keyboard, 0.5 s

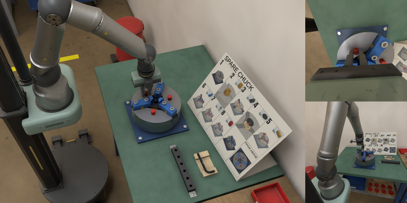R -13 1019 873, 0 100 0, 95 0 30, 17. Base. Camera 1140, 1 78 63, 100 -1 0

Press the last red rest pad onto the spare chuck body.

> x17
